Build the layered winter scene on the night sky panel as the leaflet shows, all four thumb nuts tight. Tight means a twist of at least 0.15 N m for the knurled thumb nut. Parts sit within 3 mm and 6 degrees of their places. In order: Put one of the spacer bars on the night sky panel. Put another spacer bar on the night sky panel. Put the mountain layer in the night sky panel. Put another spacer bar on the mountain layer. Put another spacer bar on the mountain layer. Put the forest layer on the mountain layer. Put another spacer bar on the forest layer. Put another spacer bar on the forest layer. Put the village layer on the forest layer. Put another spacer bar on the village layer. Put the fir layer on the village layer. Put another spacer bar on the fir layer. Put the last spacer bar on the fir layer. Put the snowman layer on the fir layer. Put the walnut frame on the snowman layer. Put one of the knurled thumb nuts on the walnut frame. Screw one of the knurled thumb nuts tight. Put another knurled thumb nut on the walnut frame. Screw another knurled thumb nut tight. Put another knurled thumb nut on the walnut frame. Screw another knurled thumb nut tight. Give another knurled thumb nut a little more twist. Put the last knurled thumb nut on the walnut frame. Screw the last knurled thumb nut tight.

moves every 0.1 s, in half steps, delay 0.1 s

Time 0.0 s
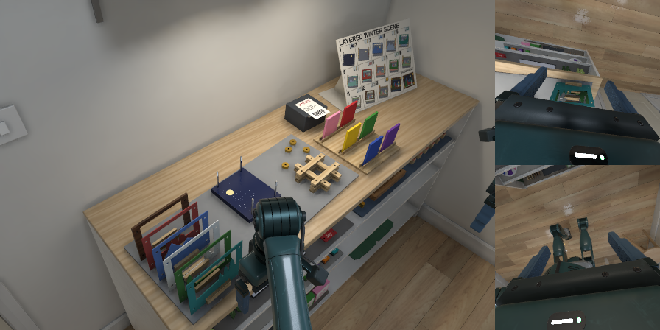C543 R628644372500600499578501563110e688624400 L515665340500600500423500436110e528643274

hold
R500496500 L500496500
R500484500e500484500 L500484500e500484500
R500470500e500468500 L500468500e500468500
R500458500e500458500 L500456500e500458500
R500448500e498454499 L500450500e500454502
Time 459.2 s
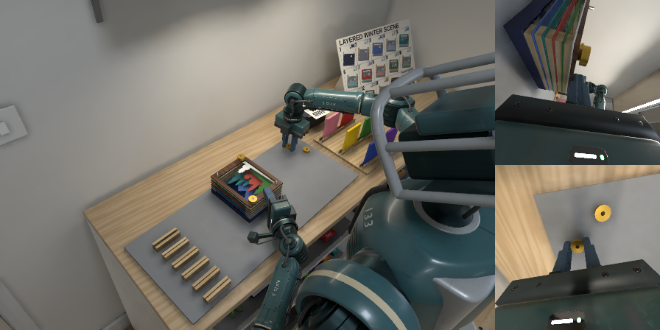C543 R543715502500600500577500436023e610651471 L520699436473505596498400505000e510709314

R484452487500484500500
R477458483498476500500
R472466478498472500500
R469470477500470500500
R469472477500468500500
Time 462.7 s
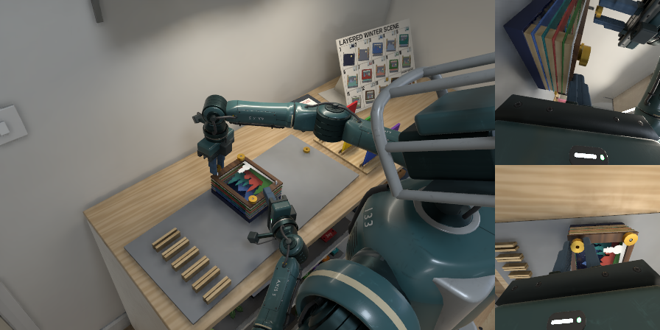C543 R483696453500600500557500582023e557642442 L520699436472505596498400505000e510709314

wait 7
R500504500
hold
R500506500
hold
R500504502
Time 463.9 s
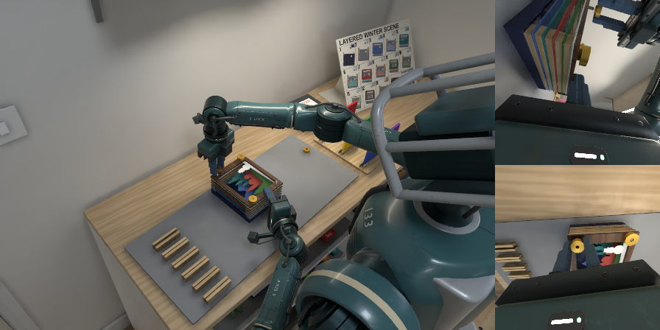C543 R484697452500600500558500582023e558642443 L520699436472505596498400505000e510709314

R500504502
R500506500
R498506500
R500506500
R500506500
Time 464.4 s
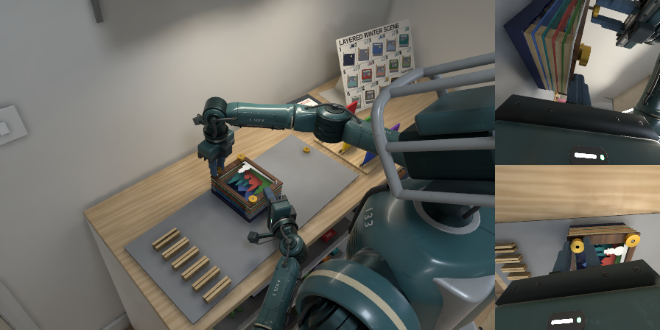C543 R483698452500600500558500582023e558642443 L520699436472505596498400505000e510709314

R500506500
R500506500
R500506500
hold
R500504500
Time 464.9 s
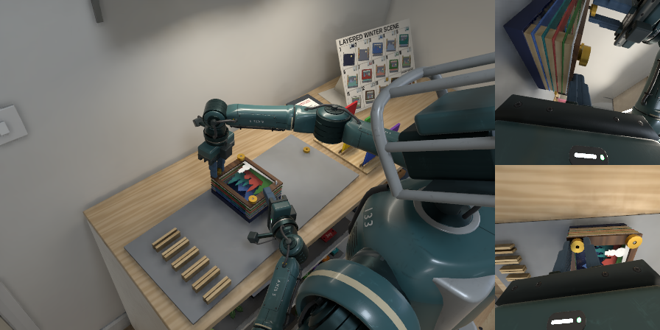C543 R484700453499600500558500582023e558643443 L520699436472505596498400505000e510709314

hold
hold
R500500500
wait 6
R500502500
R500504500
hold
R500506500500520498500
R500506500500558498500
R500504500500584500500
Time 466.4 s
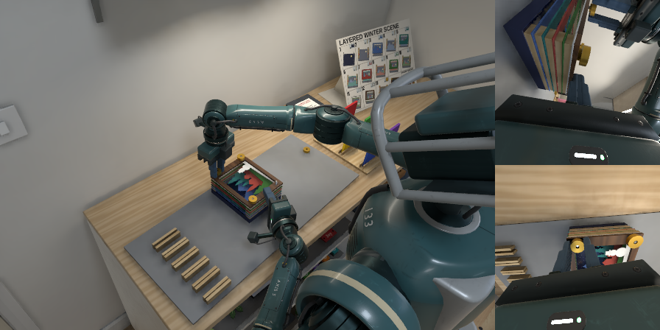C543 R483700453500600500562500578023e557643442 L520699436473505596498400505000e510709314

R500504500500590500500
R500504500500592500500
R500504500500592500500
R500504500500592500500
R500504500500592500500
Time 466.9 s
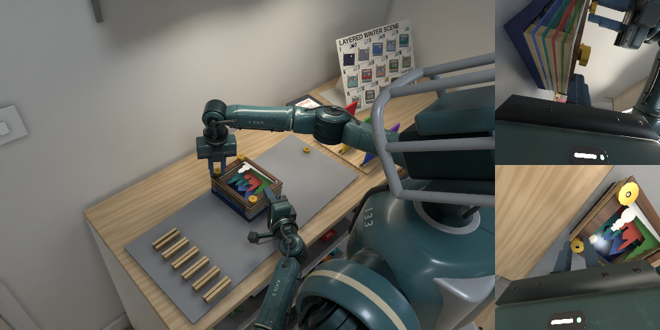C543 R483700452500600500600500506022e557643442 L520699436473505596498400505000e510709314

R500504500500594500500
R500502500500592500500
R500504500500592500500
R500504500500592500500
R500504500500592500500
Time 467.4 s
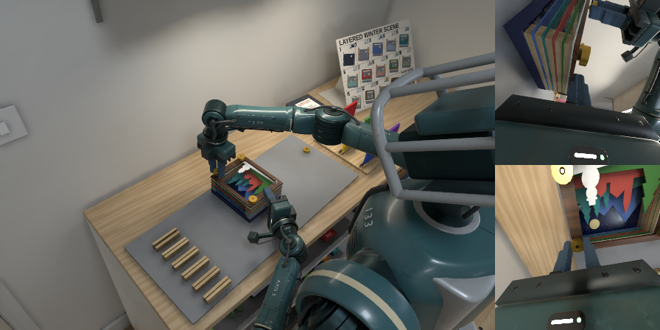C543 R483700452500600500568500427022e557644442 L520699436473505596498400505000e510709314

R500504500500592500500
R500504500500590500500
R500504500500592500500
R500504500500592500500
R500502500500592500500
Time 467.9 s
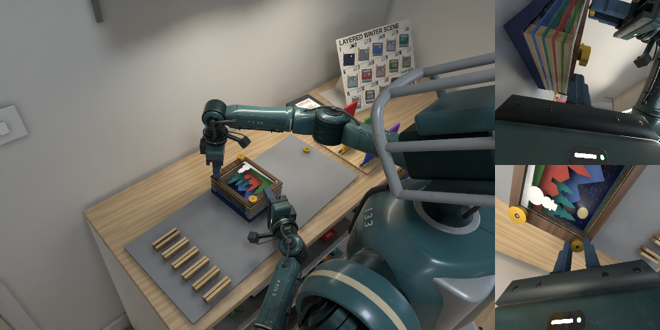C543 R483700452500600500488500401022e557644442 L520699436473505596498400505000e510709314

R500504500500590500500
R500504500500590500500
R500504500500592500500
R500504500500592500500
R500504500500592500500
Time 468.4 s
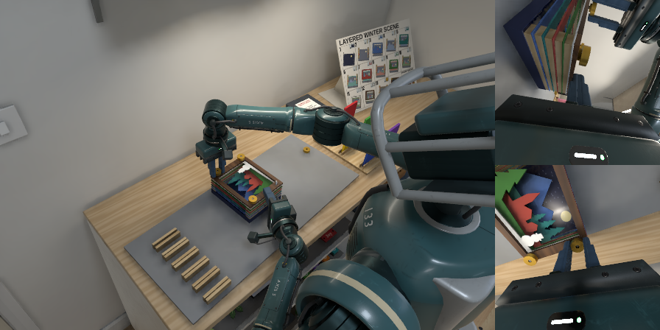C543 R483700453500600500416500446022e557644442 L520699436473505596498400505000e510709314

R500502500500590500500
R500504500500590500500
R500504500500592500500
R500504500500592500500
R500502500500590500500
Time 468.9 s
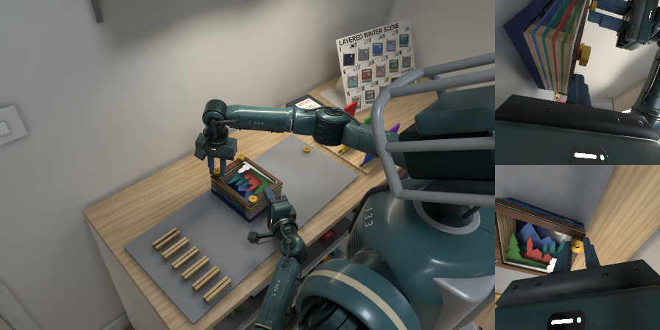C543 R483700453500600500405500530022e557645442 L520699436473505596498400505000e510709314

R500502500500590500500
R500504500500590500500
R500504500500566500500
R500504500500530500500
hold
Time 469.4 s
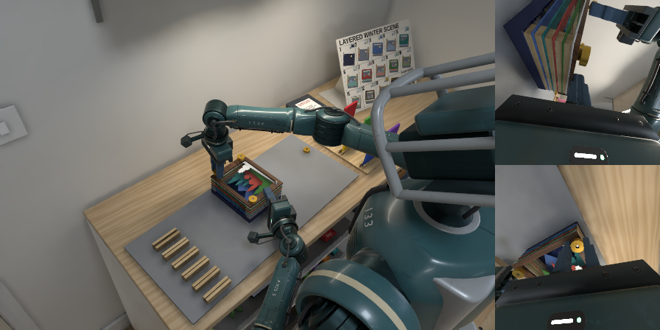C543 R483700453500600500455500589022e558645442 L520699436473505596498400505000e510709314

hold
R500500500500500500500
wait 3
R500500500500500500500
hold
hold
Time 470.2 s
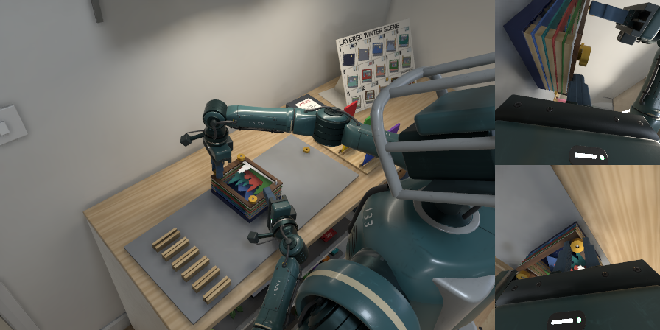C543 R483700453500600500458500591022e558645442 L520699436473505596498400505000e510709314

hold
R500500500500498500514
R500500500500498500510
hold
R499500502500500500500
R499500502500498500500
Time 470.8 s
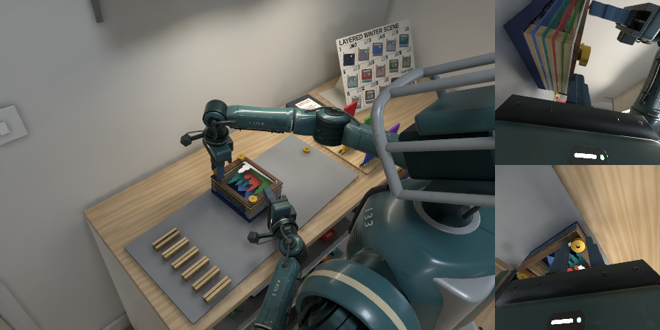C543 R484700453500600500458500591032e558645442 L520699436473505596498400505000e510709314

R498502500500466500500
R498504500500424500500
R500504500500402500500
R500502500500396500500
R500500502500394500500
